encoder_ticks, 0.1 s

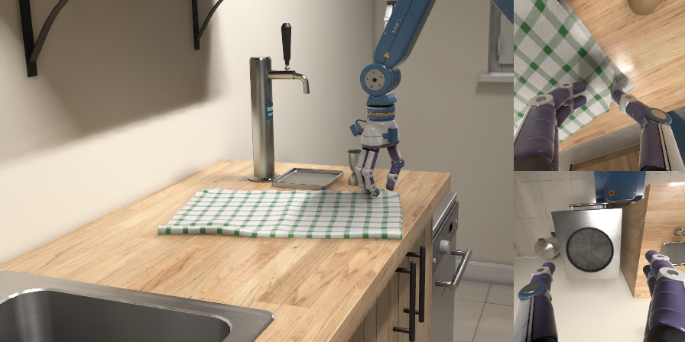R joints 164 1 84 -1 -80 -90, 533 -234 1225, 0 0 -100, 0 100 0, 126, tips 0 -75 146, 12 74 147, -12 74 147. L joints 149 5 122 -9 -26 65, 454 239 937, 0 -1 -100, -50 -87 1, 36, tips 0 27 146, 12 -26 147, -12 -26 146. Torso joints 729. Camera 76 1709 1340, 40 -88 -23, -91 -41 -4
3915,2062,2999,2034,1143,1021,126,0,-75,146,12,74,147,-12,74,147,3739,2109,3435,1949,1751,2789,36,0,27,146,12,-26,147,-12,-26,146,729

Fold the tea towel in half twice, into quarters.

3914,2063,2998,2034,1143,1021,126,0,-75,146,12,74,147,-12,74,147,3725,2109,3432,1948,1762,2788,36,0,27,146,12,-26,147,-12,-26,146,729
